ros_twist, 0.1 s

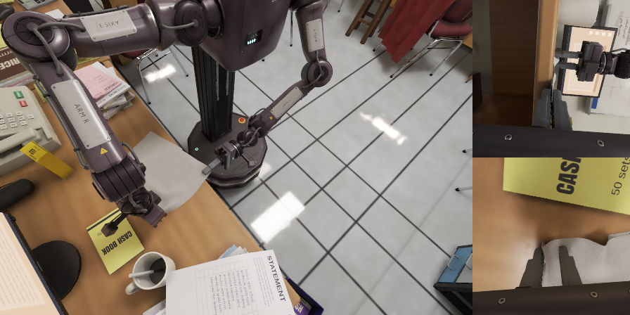R 315 -559 13, 0 0 -100, -96 -27 0, 20. L 286 -341 0, 8 -100 0, 0 0 100, 2. Camera 577 -499 712, -33 34 -88, 64 77 6

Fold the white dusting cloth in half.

right_twist: {linear: {x: -0.001, y: -0.001, z: 0.000}, angular: {x: 0.00, y: 0.00, z: 0.00}}
right_gripper: {position: 0.010}
left_twist: {linear: {x: -0.001, y: -0.001, z: 0.000}, angular: {x: 0.00, y: 0.00, z: 0.00}}
left_gripper: {position: 0.001}
